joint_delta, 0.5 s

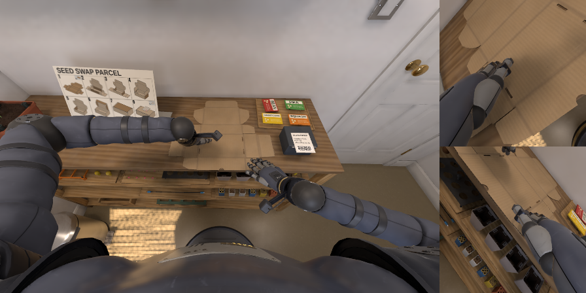R joints 10 59 -54 142 10 -67 53, 329 -161 849, 1 1 -100, 93 37 1, 28, tips 55 104 74, 26 141 101, 4 153 102, -18 145 97, -40 120 88. L joints 75 36 -99 112 52 -73 79, 453 89 864, -30 2 -95, -95 9 30, 29, tips 55 -104 74, 27 -143 97, 5 -153 103, -18 -145 98, -40 -123 85. Torso joints 727. Base. Head 0 56. Camera 121 0 1426, 56 0 -83, 0 -100 0

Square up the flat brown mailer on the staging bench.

R682402561350769330447500t500500500i501502497m501499500l499502497 L519536523431603507404499t500500500i500500499m500500500r500500501l500500500 B500500500
